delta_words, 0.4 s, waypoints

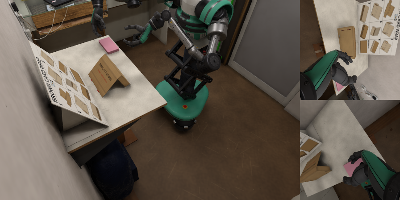R -296 626 1073, 49 44 -75, -62 78 6, 53, tips 15 13 124, 23 81 126, 6 82 125, -10 40 66, -22 39 59. L -124 551 904, -98 5 21, 8 -81 58, 46, tips 15 -16 124, 24 -77 126, 6 -78 125, -10 -40 66, -21 -39 60. Base. Camera 1694, 0 77 64, 100 1 0

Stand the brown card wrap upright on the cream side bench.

R right 4 down 15 near 71 tipnear 12 ccw 13 tipleft 12 close 2t500500500i500499500m500499500r500500499l500500500 L right 25 up 11 near 23 tipnear 1 ccw 6 tipleft 6 close 5t500499501i500501500m500502500r500500500l500500499 B500500500
